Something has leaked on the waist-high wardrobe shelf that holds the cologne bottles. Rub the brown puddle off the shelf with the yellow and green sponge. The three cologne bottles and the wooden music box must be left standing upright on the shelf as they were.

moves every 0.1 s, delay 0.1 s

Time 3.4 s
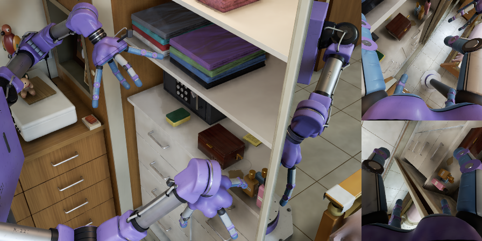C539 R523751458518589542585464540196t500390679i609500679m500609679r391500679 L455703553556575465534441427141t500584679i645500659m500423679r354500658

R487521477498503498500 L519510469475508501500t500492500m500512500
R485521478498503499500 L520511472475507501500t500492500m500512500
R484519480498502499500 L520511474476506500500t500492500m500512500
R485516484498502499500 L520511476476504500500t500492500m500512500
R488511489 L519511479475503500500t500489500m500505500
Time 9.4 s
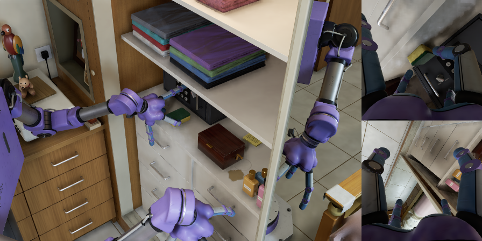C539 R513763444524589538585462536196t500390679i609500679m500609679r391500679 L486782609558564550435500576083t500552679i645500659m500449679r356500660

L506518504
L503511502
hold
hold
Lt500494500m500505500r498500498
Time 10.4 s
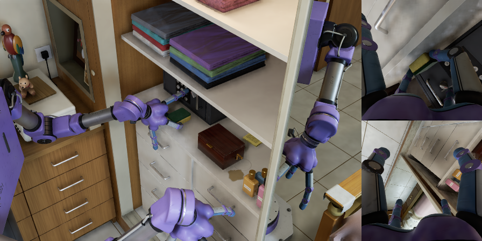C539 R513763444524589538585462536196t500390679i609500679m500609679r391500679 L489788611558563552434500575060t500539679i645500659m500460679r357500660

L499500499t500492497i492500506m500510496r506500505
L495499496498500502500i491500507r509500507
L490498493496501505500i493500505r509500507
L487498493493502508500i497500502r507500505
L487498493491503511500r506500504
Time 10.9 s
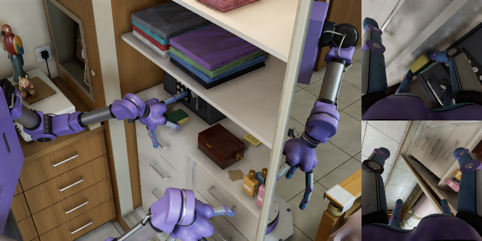C539 R513763444524589538585462536196t500390679i609500679m500609679r391500679 L486788609556567549434500575050t500534677i629500671m500465677r366500668

L489497495490503513500i501500499
L492497496489504514500r504500503
L495498497489504513500r505500503
L497498498491503512500r504500502
L499498499494502508500i505500497r501500500
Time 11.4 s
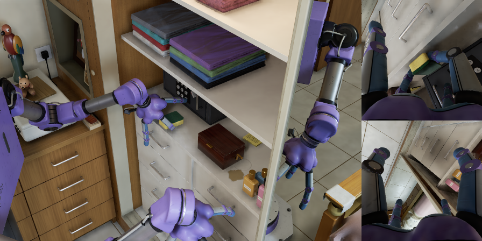C539 R513763444524589538585462536196t500390679i609500679m500609679r391500679 L481787606543584533439500579049t500534677i624500674m500465677r372500672

Lr501500501
Lr504500502
Lr504500502
Lr499500499
L500499500r501500500
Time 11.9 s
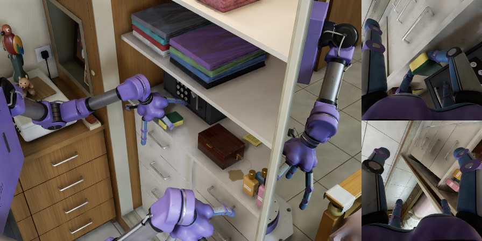C539 R513763444524589538585462536196t500390679i609500679m500609679r391500679 L480787605538588528440500580049t500534677i629500671m500465677r378500675

L499493498r502500501
L498485496
L497479496r503500501
L497476496
L497477495r502500501
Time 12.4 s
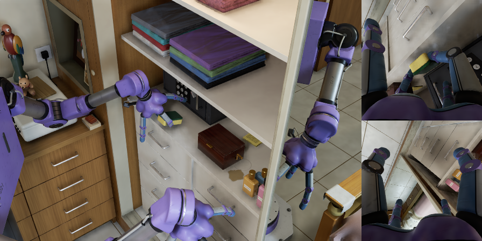C539 R513763444524589538585462536196t500390679i609500679m500609679r391500679 L479780604538588528440500580049t500534677i629500671m500465677r380500676

L497480494r504500501
L498489497
hold
hold
hold
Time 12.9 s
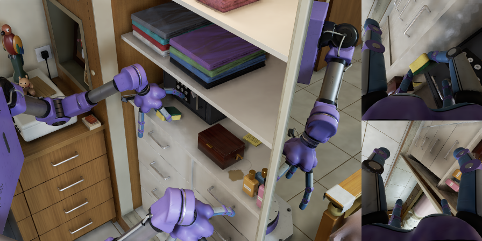C539 R513763444524589538585462536196t500390679i609500679m500609679r391500679 L478773602538588528440500580049t500534677i629500671m500465677r385500677

L508503490502501498500
L516505479504502495500
L523508469506502492500
L527511466507502490500
L528517468507502489500
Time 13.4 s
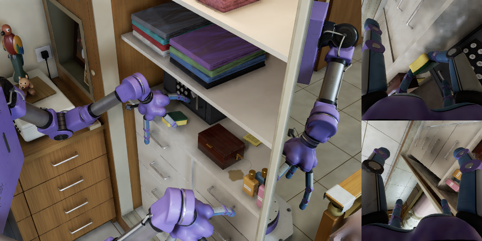C539 R513763444524589538585462536196t500390679i609500679m500609679r391500679 L486776593545583532442500582049t500534677i629500671m500465677r385500677

L527522472508501489500
L521522479507500491500
L513520487505500494500
L506516495
L501512498
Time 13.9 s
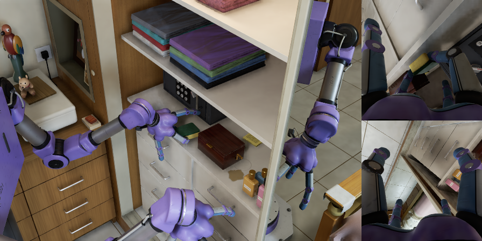C539 R513763444524589538585462536196t500390679i609500679m500609679r391500679 L497786582556573539443499582049t500534677i629500671m500465677r385500677

L499507499500500499500t500498499i502500499m500503499r497500499
Lt500505501i505500496m500497501r487500494
Lt500512501i513500490m500489501r478500488
Lt500513501i513500490m500487501r478500487
Lt500511501i513500490m500488501r484500489
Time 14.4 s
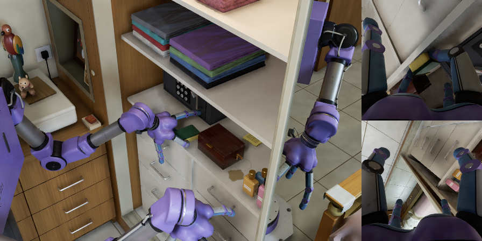C539 R513763444524589538585462536196t500390679i609500679m500609679r391500679 L497788582557572539443500582063t500542678i633500668m500459678r369500669

Lt500505501i507500495m500494501r488500491
Lt500501500i505500496
Li504500496m500501500
L501499501498500503500m500501500
L501498501494500509500
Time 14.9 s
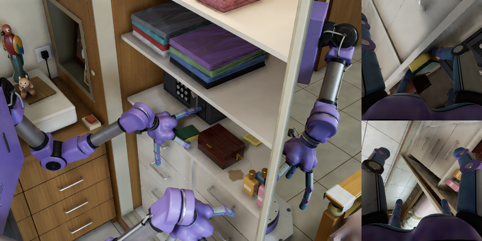C539 R513763444524589538585462536196t500390679i609500679m500609679r391500679 L497788582557572539443500582078t500549679i643500660m500451679r355500658

L502497501491500513500t500498499m500503499
L502496501490500515500t500495499i496500503m500507498r505500504
L502497501492500512500t500499500i501500500m500502500r500500501
L501498501t500497500i497500502m500505499r503500503
L500500500498500502500t500501501i502500498m500499501r498500498
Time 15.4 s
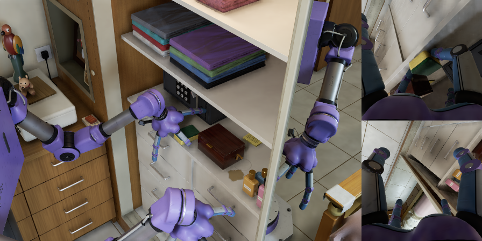C539 R513763444524589538585462536196t500390679i609500679m500609679r391500679 L498787582541587528443500582070t500546678i644500659m500456678r356500659

R499500500 Lt500496499i498500502m500505499r502500502
Lt500496501i503500498m500503501r498500498
hold
Lt500497501m500503501
Lt500499500m500501500
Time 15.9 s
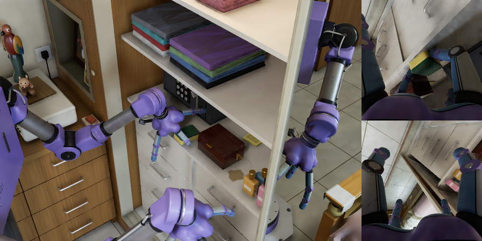C539 R513763444524589538585462536196t500390679i609500679m500609679r391500679 L497787582540587527443500582063t500542679i646500658m500459679r355500658

Lt500495498i498500502m500507498r503500502
Lt500492497i493500506m500510496r508500506
Li492500506
Li492500507m500507498r508500506
L500494500i492500506r508500506
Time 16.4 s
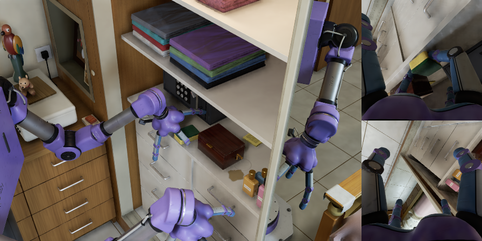C539 R513763444524589538585462536196t500390679i609500679m500609679r391500679 L497787582540587527443500582053t500537678i640500662m500464677r361500662

L500485499i492500506m500505499r508500505
L500475499i492500506r508500505
L499468499i492500505m500505498r508500505
L499467498t500496499i494500504r507500504
L499471498i498500501r507500504
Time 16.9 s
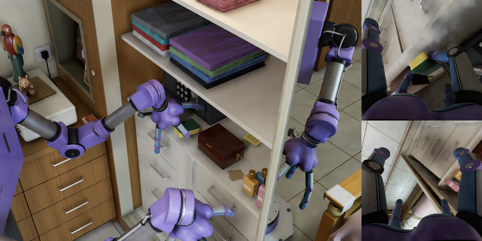C539 R513763444524589538585462536196t500390679i609500679m500609679r391500679 L497776581540587527443500582051t500536677i628500672m500466677r373500671

L500480499i497500501r507500504
L500491500m500505499
Li496500502r505500503
Li494500503r505500503
Lt500496499i494500503m500505498
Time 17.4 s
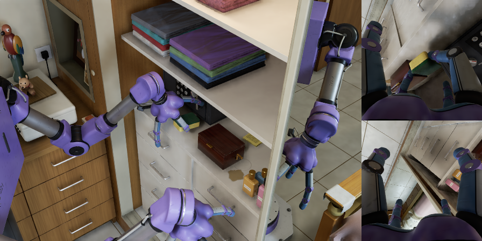C539 R513763444524589538585462536196t500390679i609500679m500609679r391500679 L497769581540587527443500582049t500535677i623500674m500466677r381500675

L501495496501500500500m500506498
L503488489502501499500i497500501
L507482480502501498500i497500501
L511481473502502497500t500496499
L518485466501502498500
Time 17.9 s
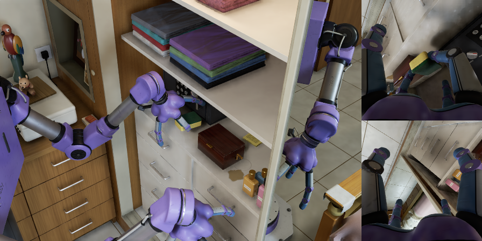C539 R513763444524589538585462536196t500390679i609500679m500609679r391500679 L499763575542586529444500583048t500535678i616500677m500467677r384500677

L526492462500503500500
L530497460500503501500m500506498
L529499460500503501500
R500500500500500500500 L528500459500503500500
L528501459499503500500t500496498
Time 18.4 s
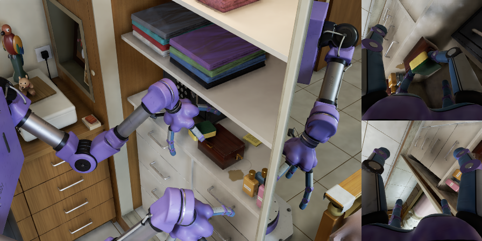C539 R513763444524589538585462536196t500390679i609500679m500609679r391500679 L513760555543586526449499586046t500534678i616500677m500468677r384500677

L529502458499503501500
L531502457
L531503458499502501500t500496499
L531505460499503502500
L528507465498503502500
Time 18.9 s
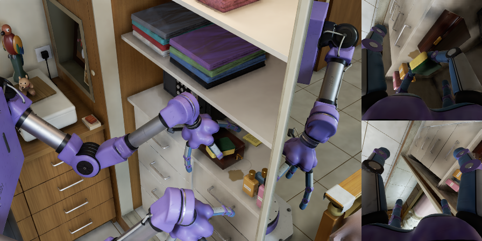C539 R513763444524590537585462536196t500390679i609500679m500609679r391500679 L529762532541588523453499588046t500533678i616500677m500468677r384500677

L523509471498502502500
L515507482498501501500
L507504492499501500500
hold
hold
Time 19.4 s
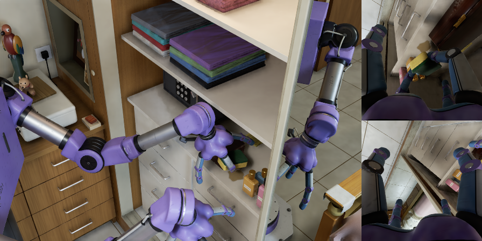C539 R513763444524589537585462536196t500390679i609500679m500609679r391500679 L538764522539590520455499589045t500533678i616500677m500468677r384500677

hold
hold
L500509502499501500500
L499519503499503500500
L497529504500504501500
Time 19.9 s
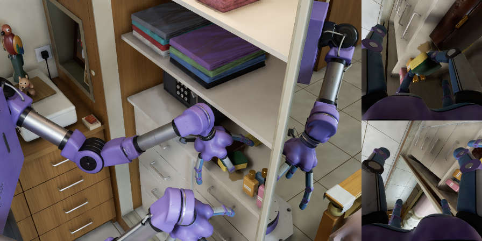C539 R513763444524589538585462536196t500390679i609500679m500609679r391500679 L538766522540590519456500590045t500533678i616500677m500468677r384500677

L497534503500505501500
L497534503500504500500
L497531503500503500500
L497525502
L497519502500502500500
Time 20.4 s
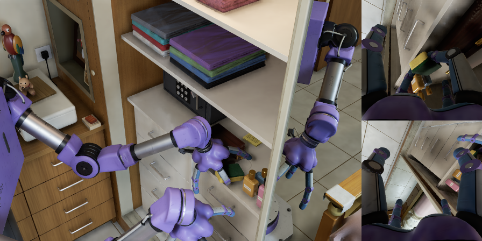C539 R513763444524589538585462536196t500390679i609500679m500609679r391500679 L536782523540590516462500593045t500533678i616500677m500468677r384500677

L494511507500507499500
L494503511500512499500
L502501510500505500500
L513501505500493501500
L516501498500485501500
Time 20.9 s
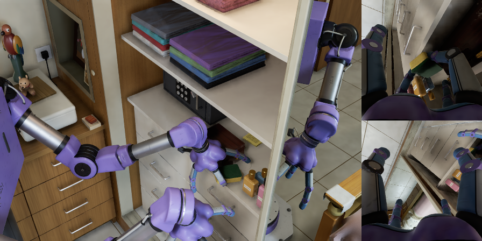C539 R513763444524589538585462536196t500390679i609500679m500609679r391500679 L536788527542590513470500596045t500533678i616500677m500468677r385500677

L514501494500483500500
L517501491500486499500
L519501490500491500500
L504501491500497500500
L484502494500502499500
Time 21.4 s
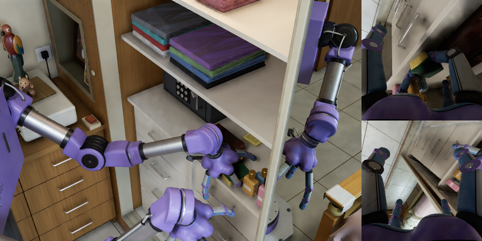C539 R513763444524589537585462536196t500390679i609500679m500609679r391500679 L544788525537590522450500586045t500533678i616500677m500469677r384500677

L474501498500509499500
L474501503500515500500
L482500511500518500500
L492500517500517500500
L506500514500506501500
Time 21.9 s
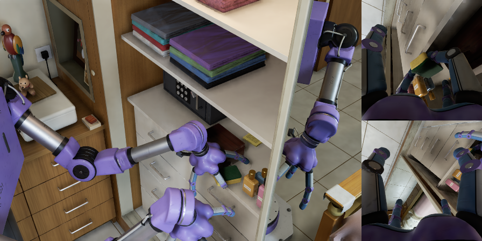C539 R513763444524589538585462536196t500390679i609500679m500609679r391500679 L534788525542590514469500595045t500533678i616500677m500469677r385500677

L516499507500493501500
L517499499500485500500
L514500495500483500500
L517500491500486500500
L518500489500492500500
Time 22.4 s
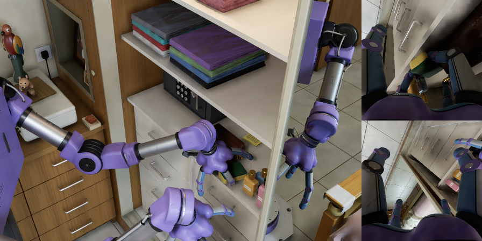C539 R513763444524589537585462536196t500390679i609500679m500609679r391500679 L541788527538590520454500589045t500533678i616500677m500469677r385500677

L503501490
L484501492500502499500
L473501497500509499500
L473501503500515500500
L481501511500518500500
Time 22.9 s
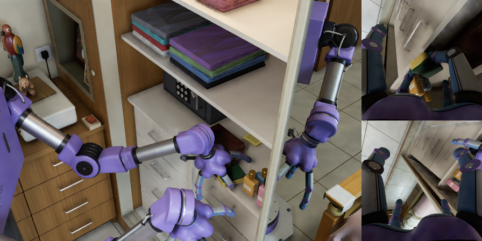C539 R513763444524589538585462536196t500390679i609500679m500609679r391500679 L537788523539590518457500590045t500533678i616500677m500469677r385500677

L491500516500516500500
L504500513500505501500
L514501505500493501500
L517501497500486500500
L516500494500483500500
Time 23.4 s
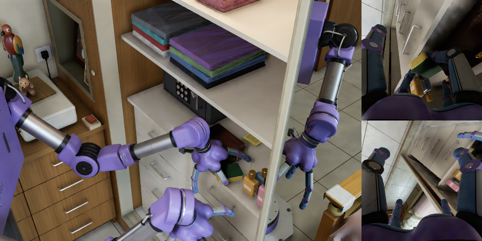C539 R513763444524589538585462536196t500390679i609500679m500609679r391500679 L536788528541590514468500595045t500533678i616500677m500469677r385500677

L519500491500486500500
L519500489501492500500
L503500490
L485499492500501499500
L480493495499504499500
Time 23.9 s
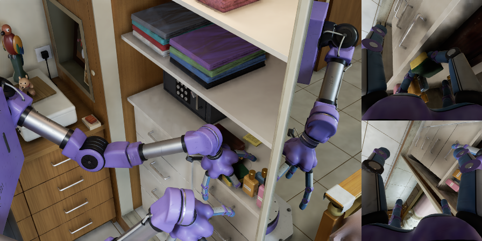C539 R513763444524589537585462536196t500390679i609500679m500609679r391500679 L544788524537590522449499586045t500533678i616500677m500469677r384500677

L486483498500506500500
L494470500
L499460500500502500500
L502455500
L502457501
